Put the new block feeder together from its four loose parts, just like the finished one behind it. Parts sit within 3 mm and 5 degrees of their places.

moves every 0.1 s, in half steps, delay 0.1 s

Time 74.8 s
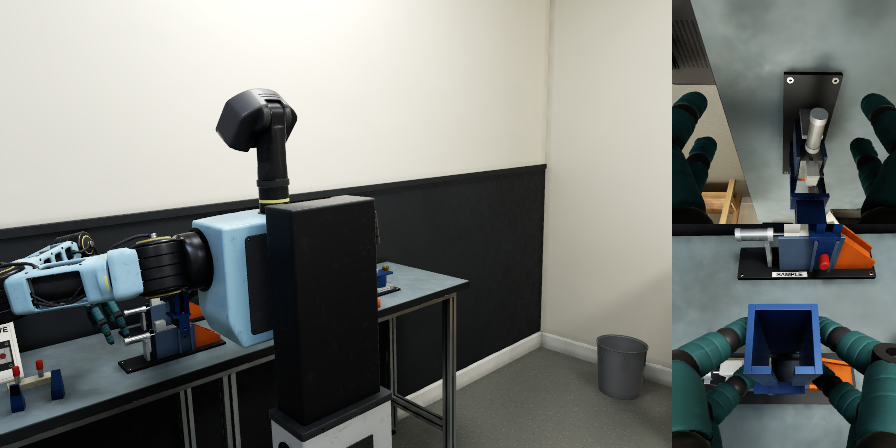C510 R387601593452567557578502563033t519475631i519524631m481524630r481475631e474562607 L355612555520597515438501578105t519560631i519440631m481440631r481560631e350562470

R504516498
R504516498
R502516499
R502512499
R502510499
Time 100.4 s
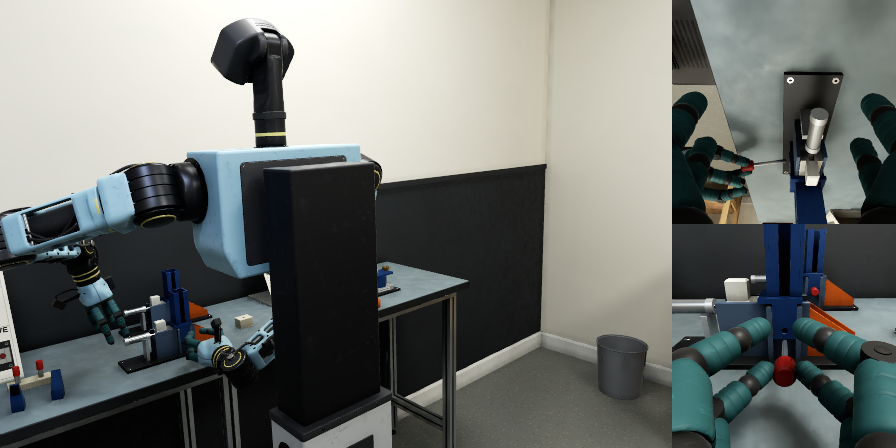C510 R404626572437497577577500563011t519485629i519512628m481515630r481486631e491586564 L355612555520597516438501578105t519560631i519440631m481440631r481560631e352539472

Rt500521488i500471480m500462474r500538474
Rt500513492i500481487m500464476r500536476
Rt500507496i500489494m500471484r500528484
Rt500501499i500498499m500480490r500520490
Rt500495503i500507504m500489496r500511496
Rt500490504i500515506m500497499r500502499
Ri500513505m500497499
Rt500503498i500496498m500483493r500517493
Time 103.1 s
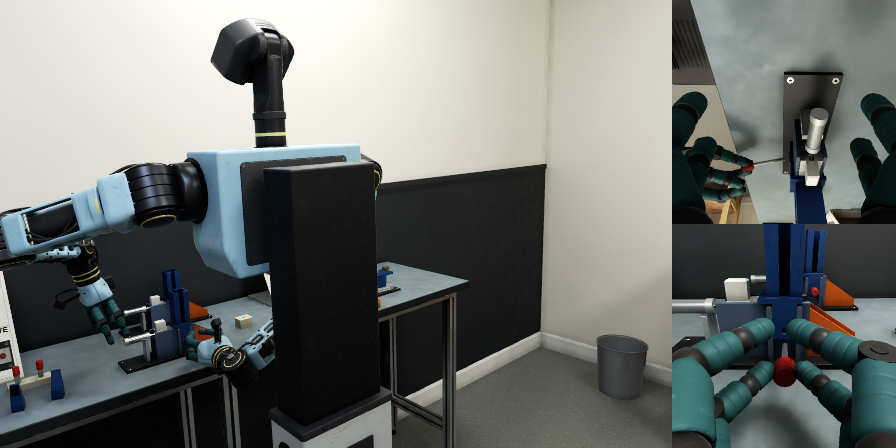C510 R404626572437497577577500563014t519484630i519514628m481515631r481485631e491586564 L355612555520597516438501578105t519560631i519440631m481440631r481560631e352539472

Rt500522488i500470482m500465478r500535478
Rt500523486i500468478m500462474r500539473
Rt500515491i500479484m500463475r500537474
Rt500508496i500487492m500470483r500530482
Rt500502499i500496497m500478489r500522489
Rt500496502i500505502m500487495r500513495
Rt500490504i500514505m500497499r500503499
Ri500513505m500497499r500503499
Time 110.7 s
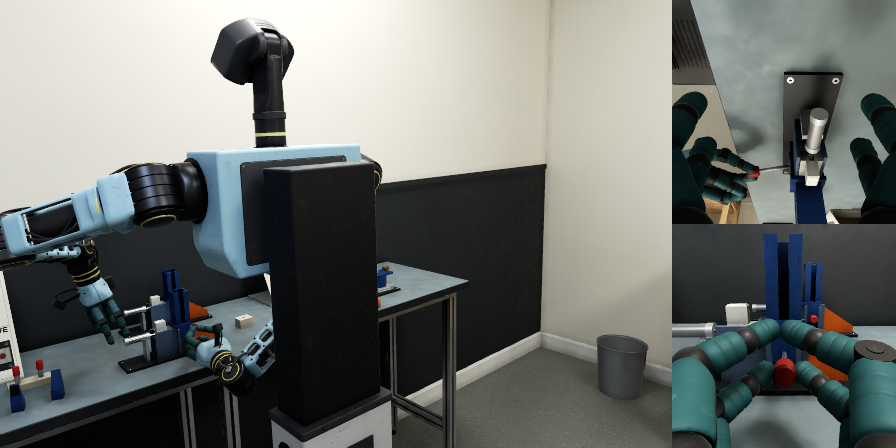C510 R403624574438480576577501564008t519486629i519510627m481515631r481485631e486585560 L355612555520597516438501578105t519560631i519440631m481440631r481560631e352539472

Rt500508496i500489495m500480491r500520491
Rt500521489i500471482m500466480r500534479
Rt500524486i500466476m500461473r500539473
Rt500515491i500477484m500462474
Rt500509496i500486492m500469482r500531482
Rt500503499i500495497m500477488r500523488
Rt500496502i500503502m500486494r500514494
Rt500490504i500513505m500496499r500504499
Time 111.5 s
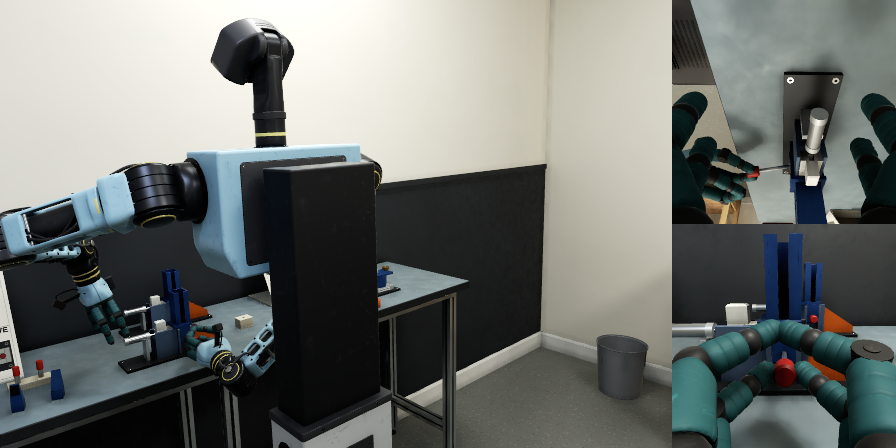C510 R403624574438480576577501563000t519492626i519503624m481514630r481486630e486585560 L355612555520597516438501578105t519560631i519440631m481440631r481560631e352539472

Rt500490504i500513505m500497499r500503499
Rt500499501i500502501m500488496r500512496
Rt500515493i500481489m500473485r500527485
Rt500526486i500467477m500461473r500539473
Rt500520488i500472480
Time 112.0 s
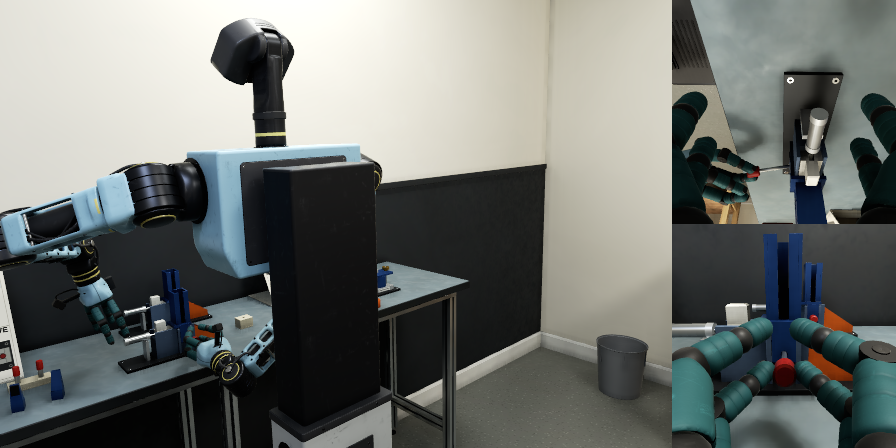C510 R403624574438480576577501564000t519492627i519504624m481514630r481486630e486585560 L355612555520597516438501578105t519560631i519440631m481440631r481560631e352539472

Rt500512493i500483489m500466478r500534477
Rt500506497i500491495m500473485r500527485
Rt500500501i500499500m500482491r500519491
Rt500494503i500508504m500491497r500509497
Rt500490504i500514506m500497499r500502499
Rm500497499r500503499
Rt500506497i500492496m500480491r500520491
Rt500521489i500473483m500466480r500534479
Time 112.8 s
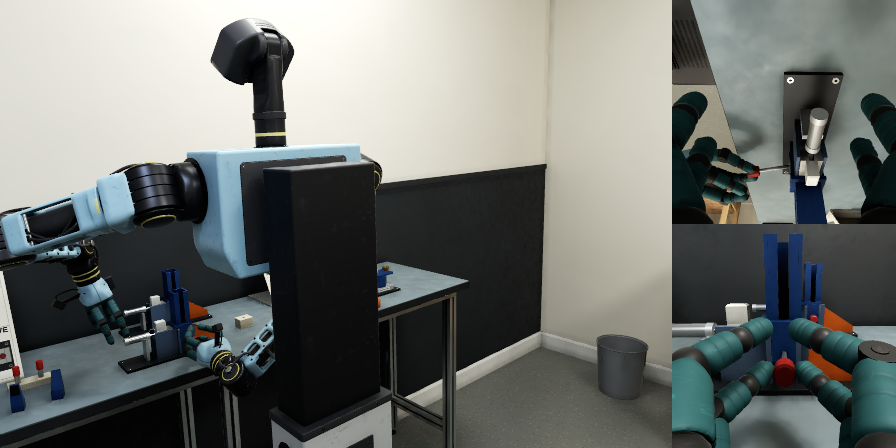C510 R403624574438480576577501564015t519483630i519514629m481515631r481485631e486585560 L355612555520597516438501578105t519560631i519440631m481440631r481560631e352539472

Rt500524486i500467477m500461473r500539473
Rt500516491i500478484m500462474r500538473
Rt500510495i500485491m500468480r500532480
Rt500503499i500494497m500476487r500525487
Rt500497501i500502501m500484493r500516493
Rt500491504i500511505m500494498r500506498
Rt500490504i500514506m500497499r500503499
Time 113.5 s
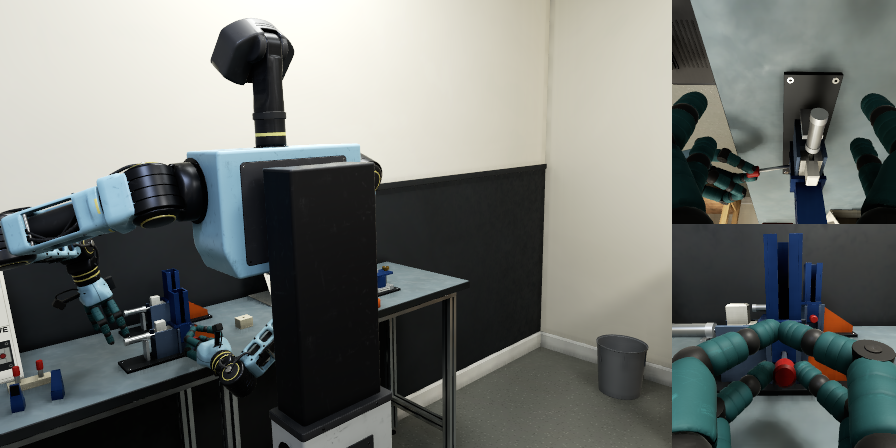C510 R403624574438480576577501563000t519489627i519505625m481515630r481486631e486585560 L355612555520597516438501578105t519560631i519440631m481440631r481560631e352539472

Rt500496502i500506503m500492497r500508497
Rt500512495i500485493m500476488r500524488
Rt500524487i500469479m500463476r500537475
Rt500522487i500470479m500462473r500538473
Rt500513492i500481486m500464476r500536476
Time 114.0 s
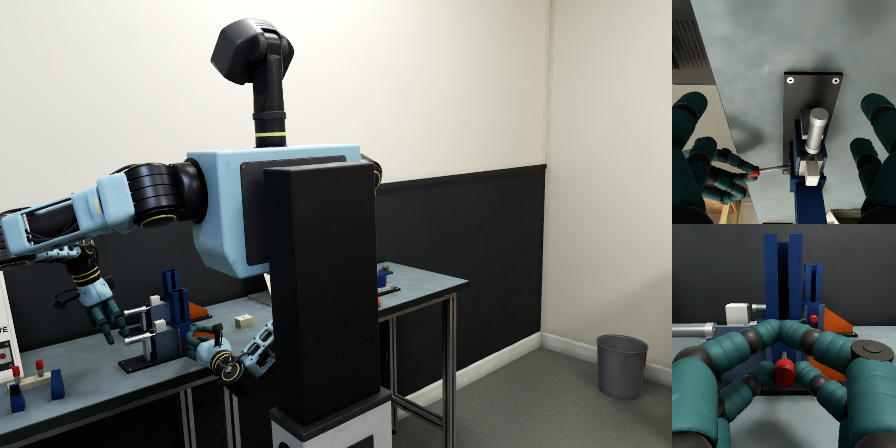C510 R403624574438480576577501563000t519493626i519502623m481514630r481487630e486585560 L355612555520597516438501578105t519560631i519440631m481440631r481560631e352539472

Rt500507497i500489494m500472484r500528484
Rt500501500i500498499m500480490r500520490
Rt500495503i500507503m500489496r500511496
Rt500489504i500514505m500498499r500503499
Rt500491503i500513505r500503499
Rt500503498i500496498m500483493r500517493
Rt500518491i500476486m500468482r500531482
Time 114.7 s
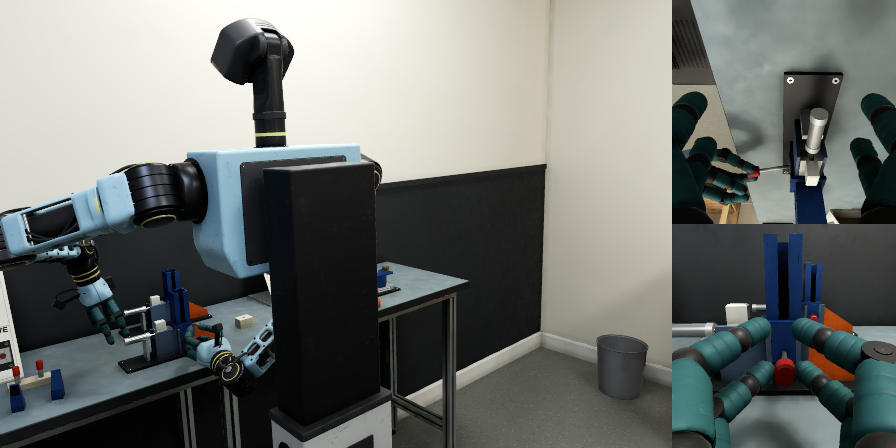C510 R403624574438480576577501564013t519484630i519514628m481515630r481486631e486585560 L355612555520597516438501578105t519560631i519440631m481440631r481560631e352539472

Rt500525486i500466477m500461473r500539473
Rt500518490i500475483m500462474r500538473
Rt500510495i500485491m500468480r500532480
Rt500504498i500494497m500476487r500525487
Rt500498501i500502501m500484493r500516493
Rt500492504i500511505m500494498r500506498
Rt500490504i500514506m500497499r500503499
Rt500495503i500508504m500494498r500507498
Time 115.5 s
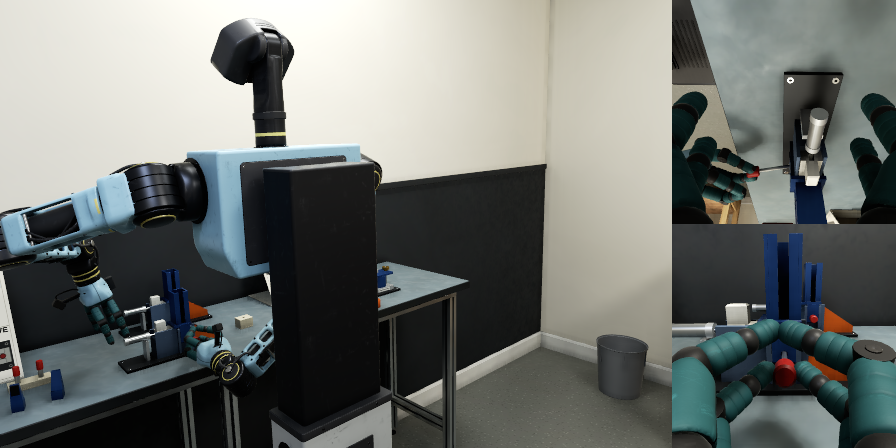C510 R403624574438480576577501564004t519488628i519507626m481515631r481486631e486585560 L355612555520597516438501578105t519560631i519440631m481440631r481560631e352539472

Rt500511495i500487493m500477489r500523488
Rt500523487i500469480m500464477r500536476
Rt500523487i500469478m500461473r500538473
Rt500514492i500480486m500463475r500536475
Rt500507496i500488493m500470483r500529483
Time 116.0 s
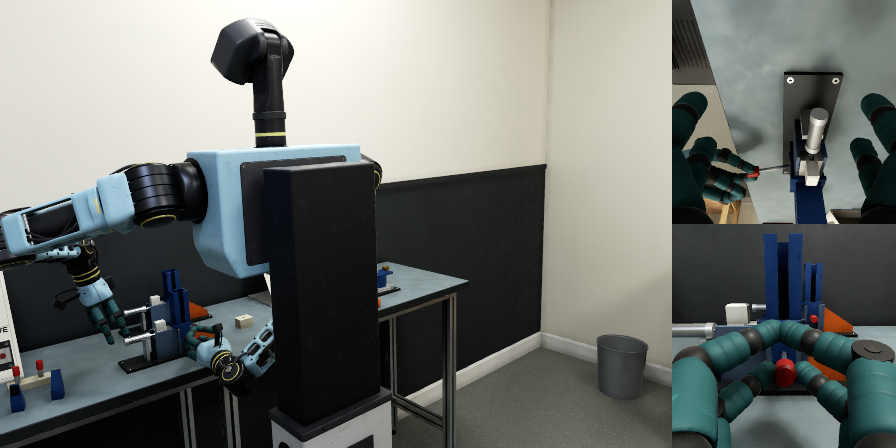C510 R403624574438480576577501563000t519492626i519503624m481514630r481487630e486585560 L355612555520597516438501578105t519560631i519440631m481440631r481560631e352539472

Rt500501500i500496499m500479490r500521490
Rt500495502i500505502m500488495r500512495
Rt500489504i500514505m500497499r500502499
Rt500491504i500513505m500497499
Rt500502500i500498500m500485494r500515494
Rt500517492i500477488m500470484r500530484
Rt500525485i500466477m500461473r500539473
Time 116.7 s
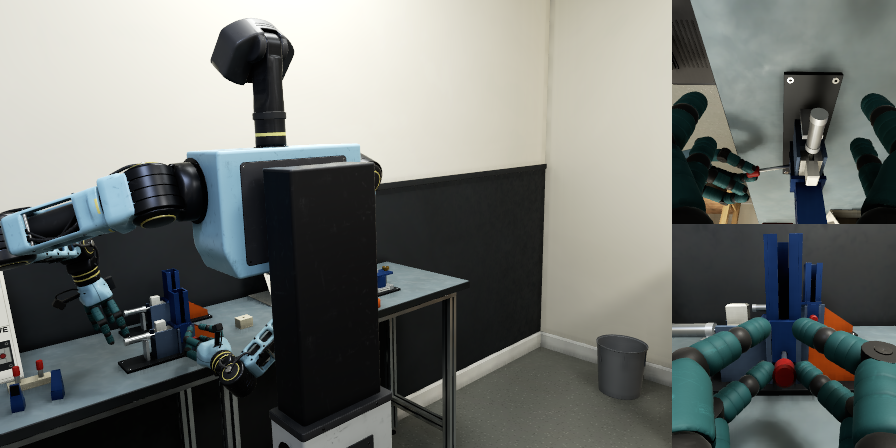C510 R403624574438480576577501563000t519490628i519506626m481514630r481486630e486585560 L355612555520597516438501578105t519560631i519440631m481440631r481560631e352539472

Rt500519489i500474482m500462474
Rt500511494i500484489m500467479r500533479
Rt500505498i500492495m500475486r500525486
Rt500499501i500501501m500483493r500517493
Rt500492503i500510504m500493497r500507497
R503500501t500490504i500514505m500498499r500503499
R503500501499500498500t500493503i500511505m500497499r500503499
R502502499496500495500t500508497i500490496m500480491r500520491
